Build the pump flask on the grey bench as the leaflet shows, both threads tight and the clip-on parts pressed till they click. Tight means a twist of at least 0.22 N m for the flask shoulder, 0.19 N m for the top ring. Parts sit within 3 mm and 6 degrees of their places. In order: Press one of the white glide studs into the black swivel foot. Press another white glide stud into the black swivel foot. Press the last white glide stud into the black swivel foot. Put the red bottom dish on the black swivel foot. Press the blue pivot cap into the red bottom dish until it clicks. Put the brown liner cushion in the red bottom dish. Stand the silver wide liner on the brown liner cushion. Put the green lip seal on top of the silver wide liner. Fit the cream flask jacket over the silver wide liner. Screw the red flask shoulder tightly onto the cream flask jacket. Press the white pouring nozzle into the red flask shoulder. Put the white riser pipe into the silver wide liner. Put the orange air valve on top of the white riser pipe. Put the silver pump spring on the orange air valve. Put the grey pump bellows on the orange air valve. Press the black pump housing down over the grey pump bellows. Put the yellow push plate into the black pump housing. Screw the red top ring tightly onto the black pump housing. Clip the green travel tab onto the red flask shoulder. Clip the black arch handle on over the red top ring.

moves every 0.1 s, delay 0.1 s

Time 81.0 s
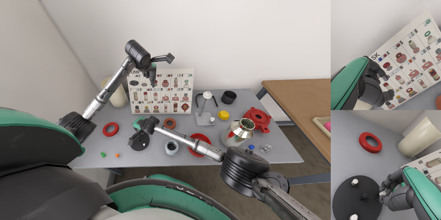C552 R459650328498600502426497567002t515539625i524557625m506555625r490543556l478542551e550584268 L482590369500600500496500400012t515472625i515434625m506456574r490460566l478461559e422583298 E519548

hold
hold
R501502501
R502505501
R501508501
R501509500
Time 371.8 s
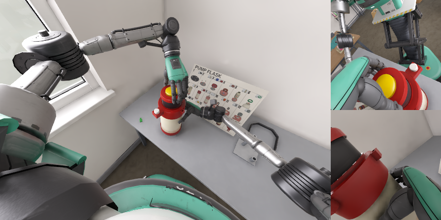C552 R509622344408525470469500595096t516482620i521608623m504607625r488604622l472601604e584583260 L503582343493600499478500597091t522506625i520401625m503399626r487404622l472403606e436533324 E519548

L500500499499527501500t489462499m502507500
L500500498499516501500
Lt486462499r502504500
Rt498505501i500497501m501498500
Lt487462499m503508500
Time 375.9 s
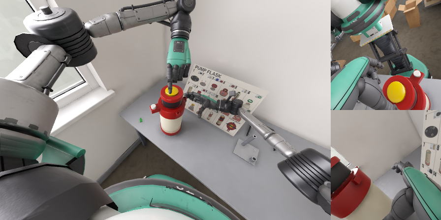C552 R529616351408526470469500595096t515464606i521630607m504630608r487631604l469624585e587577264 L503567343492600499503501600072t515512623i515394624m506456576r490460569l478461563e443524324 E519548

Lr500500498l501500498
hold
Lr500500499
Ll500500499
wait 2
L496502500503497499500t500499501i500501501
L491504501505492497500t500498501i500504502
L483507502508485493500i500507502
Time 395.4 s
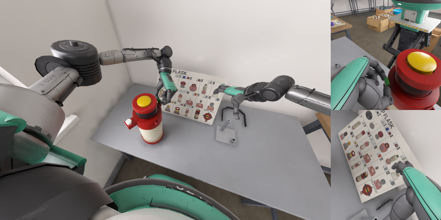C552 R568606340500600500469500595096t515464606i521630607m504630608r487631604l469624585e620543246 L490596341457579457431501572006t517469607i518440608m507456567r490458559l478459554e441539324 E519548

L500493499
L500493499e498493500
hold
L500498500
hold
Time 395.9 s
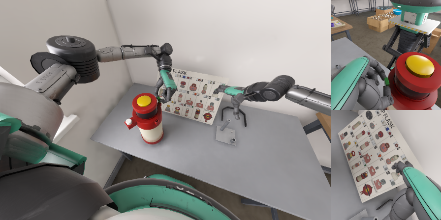C552 R568605340500600500469500595096t515464606i521630607m504630608r487631604l469624585e620543246 L490593340457580458431501572006t517469607i518440608m507456567r490458560l478459554e441536324 E519548

hold
L499501500498498500500
L499503501497497499500
L500506501497497499500
L501507500
L500505499
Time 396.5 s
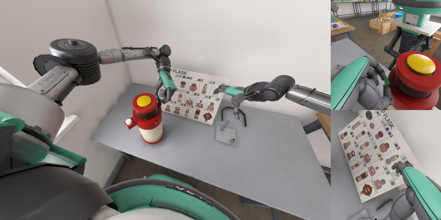C552 R568605340500600500469500595096t515464606i521630607m504630608r487631604l469624585e620543246 L490595341459578453429504570006t517469607i518440608m507456567r490458560l478459554e441539324 E519548

L500502500
L500500500
hold
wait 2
L500503500t500497498i501506497
L500506500m500500498r500500498l500500498
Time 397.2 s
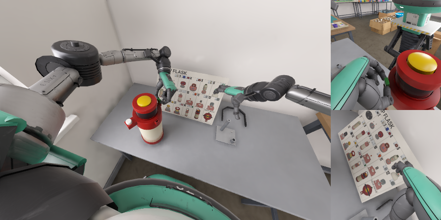C552 R568605340500600500469500595096t515464606i521630607m504630608r487631604l469624585e620543246 L490596341459578453429504570006t517469607i518440608m507456567r490458560l478459554e441539324 E519548

L500508499t500496498m500500497l500499498
L500508500i501507497r500499498
Lt500495498i501508496m500499498r499499498l500499498
Lt499494497i501509495
L498505499t499493497i501510495
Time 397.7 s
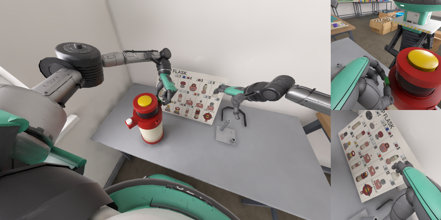C552 R568605341500600500469500595096t515464606i521630607m504630608r487631604l469624585e620543246 L490598341459579454429504570006t518468606i518439608m507455563r490457556l478458551e442540325 E519548

Lt500492496i502512494
Lt500491496
L498503499
L498500499
L499497499
L499495500
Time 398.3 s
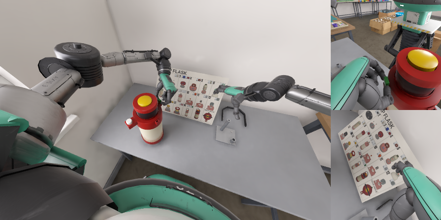C552 R568605340500600500469500595096t515464606i521630607m504630608r487631604l469624585e620543246 L490598341459579454429504570006t517468606i518439608m507455563r489457556l478458551e442540324 E519548

L500494500t500492496i502511494m500500499r500499499
Lt500493496i502510495
Lt500492495i502511494
Lt500496497i502508496
Lt500497498i501507497
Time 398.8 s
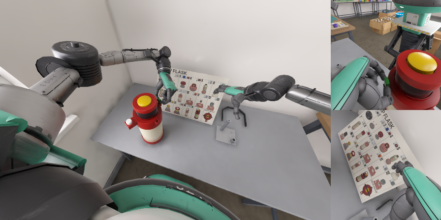C552 R568605340500600500469500595096t515464606i521630607m504630608r487631604l469624585e620543246 L490596341459578453429504570006t517468607i518440608m507455562r490457556l478458551e441539324 E519548

L500499500
L500496499
L500493499
L499493500499501498500
L499494500499501497500
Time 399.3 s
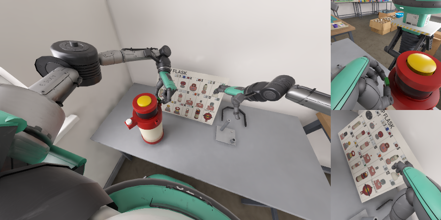C552 R568605340500600500469500595096t515464606i521630607m504630608r487631604l469624585e620543246 L490595340459578453429504570006t517469607i518440608m507455562r490457556l478458551e441539324 E519548

L499497500499500497500
hold
L500500500
hold
hold
L500502500
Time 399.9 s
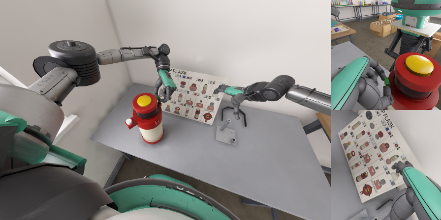C552 R568605340500600500469500595096t515464606i521630607m504630608r487631604l469624585e620543246 L490593341462579453429508570006t517469607i518440608m507455562r490457556l478458551e440539324 E519548

L500505500499501500500
L500507499
L501507499
hold
hold
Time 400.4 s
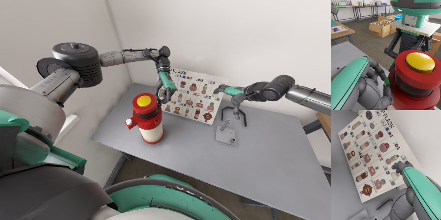C552 R568605340500600500469500595096t515464606i521630607m504630608r487631604l469624585e620543246 L490596341461579452430508571006t517469607i518440608m507455562r490457556l478458551e441540324 E519548

hold
L500502500
L500505500e503499500
L500506500
L500505500
L499505499t499495497
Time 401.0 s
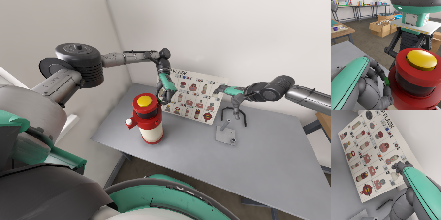C552 R568606341500600500469500595096t515464606i521630607m504630608r487631604l469624585e620543246 L490598341461579453430508571006t517469607i518440608m507455562r490457556l478458551e443541324 E519548

Lt499494497i502509496
Lt499493496i502510495
Lt499492496i502511495
Lt499491495i502512494
L499502499t499493497i502509496
L499500499t498495498i501508497
L499499499t498497498i500506497
Lt498498499i500505498m500500501r500500501
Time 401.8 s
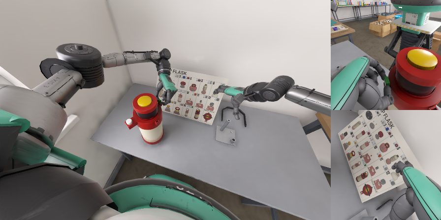C552 R568606340500600500469500595096t515464606i521630607m504630608r487631604l469624585e620543246 L490598341461579453430508571006t518468607i518440608m507455562r490457556l478458551e442540324 E519548

Lt499499499i501504498m500501502r500501502l501501501
Lm500501503r500501503l501501502
L500499500t500500499i501503499m500501504r500501503l501501503
L500497500i500503499m500501504r500501503l501501503
L500496500m500500504r500501503l501501503
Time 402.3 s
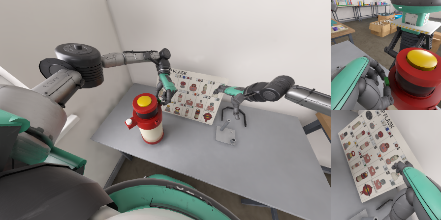C552 R568606340500600500469500595096t515464606i521630607m504630608r487631604l469624585e620543246 L490598341461579453430508571006t517469607i518440608m507456566r490458559l478459554e442540324 E519548

L500495500m500500503
Lt500500499r500501502l500500502
Lm500500502
L500498500i501502499r500500501l500500501
Lr500500501
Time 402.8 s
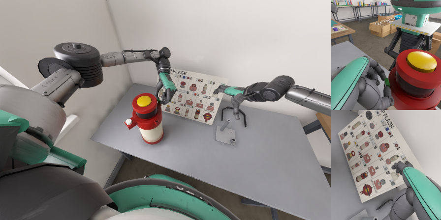C552 R568606340500600500469500595096t515464606i521630607m504630608r487631604l469624585e620543246 L490597341461579452430508571007t517470606i518440609m507456571r490460563l479460557e442540324 E519548

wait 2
Li500501500
L500500500t500501500i500499500
Lt500502500
Lt500503500i500498499
Lt500503500i500497500
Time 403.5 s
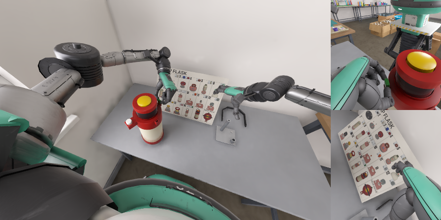C552 R568606340500600500469500595096t515464606i521630607m504630608r487631604l469624585e620543246 L490596341461579452430508571010t517472606i518438609m507456571r490460563l479460557e442540324 E519548

Lt499505501i499493500
Lt500503500i499493499m500500502r500500501l500500501
Lt500501500i499496499r500500502l500500502
Lm500500502
Lr500500502
Ll501501501
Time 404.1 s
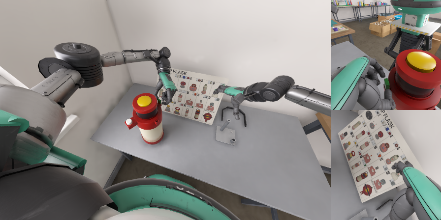C552 R568606340500600500469500595096t515464606i521630607m504630608r487631604l469624585e620543246 L490596341461579452430508571017t517476606i517431608m507456574r490460566l479461559e442540324 E519548

L500499499m500500501
L500494499
L500488500
L500478500
L500471500
L499473500e496485501
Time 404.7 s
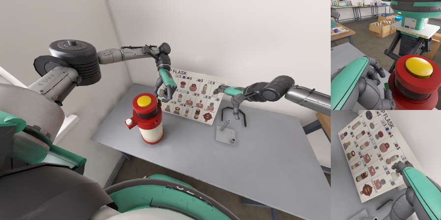C552 R568606340500600500469500595096t515464606i521630607m504630608r487631604l469624585e620543246 L490590341461579452430508571017t517476606i517431608m507456574r490460566l479461560e441538324 E519548

L499482500500500501500e498489500
L500491500
hold
hold
hold
R506499502500502500500 L498500504502498499500
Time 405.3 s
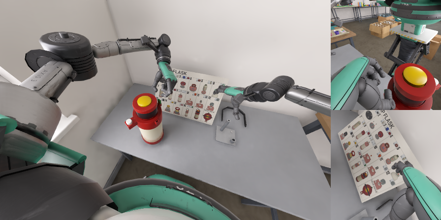C552 R568606341500600500469500595096t515464606i521630607m504630608r487631604l469624585e620543246 L490584341461579452430508571017t517476606i517431608m507456574r490460566l479461560e439534324 E519548

R514499505500505500500 L496501508506495497500
R527500511500511500500 L493503516511491494500
R538500516500516500500 L491505522515488492500
R548500520500520500500 L489505528518486491500
R552501522500522500500 L488505529519485491500
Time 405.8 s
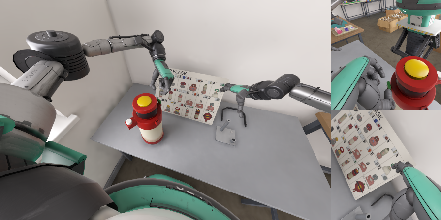C552 R578606345500600500481500598096t515464606i521630607m504630608r487631604l469624585e620543246 L488586347471587460423504564017t517476606i517431608m507456574r490460566l479461560e433533323 E519548

R554504523500523500500 L488506529519484490500e465495489
R553507522500523500500e494501512 L488506529520484490500e465495487
R549511520500521500500 L488506528519485490500
R544512519501517499500 L489505526518486491500
R531513513501512499500 L492506519513489493500
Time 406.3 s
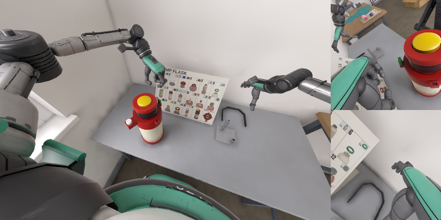C552 R606609357499600499522501597096t515464606i521630607m504630608r487631604l469624585e617545252 L482589364494599489408499539017t517476606i517431608m507456574r490460566l479461560e414531316 E519548

R520510509501508499500 L495503512509493496500
R509505504 L498501505505497498500
hold
hold
hold
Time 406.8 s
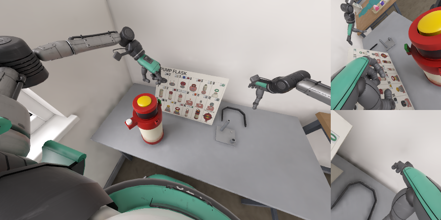C552 R613612360500600500531500595096t515464606i521630607m504630608r487631604l469624585e615546254 L480591369500600500405500531017t517476606i517431608m507456574r490460566l479461560e410532314 E519548

L500500500
hold
hold
hold
R501501499 L500502499
R501507499e500516499 L500507500e499519500
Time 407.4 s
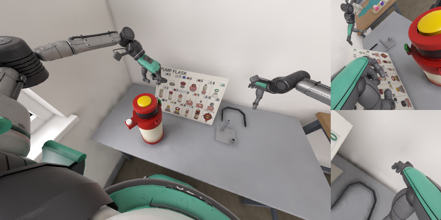C552 R613613360500600500531500595096t515464606i521630607m504630608r487631604l469624585e615546254 L480591369500600500405500531017t517476606i517431608m507456574r490460566l479461560e410532314 E519548

R501516500499501500500e500530498 L500515500e498536500
R500525500e501541498 L499524501499500500500e497546501
R500528501e501543498 L500528501e498547501
R500529500e501542498 L500528501e499545501
R500525500e501537499 L500525500e498539501
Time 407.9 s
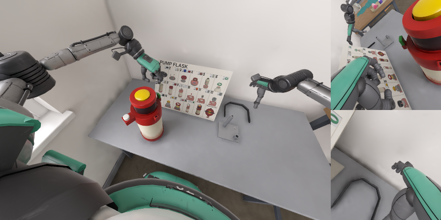C554 R612614357500600499532501595096t515464606i521630607m504630608r487631604l469624585e614551250 L479593366500600499405500531017t517476606i517431608m507456574r490460566l479461560e408539311 E519548

R500522499e502533499 L500522500e498535502
R500520499e503531499 L500520500e498533502
R500521500e503531500 L499520500e498533502
R500521501e503532501 L500521500e498533502
R500523500e503534500 L500522500e498534502
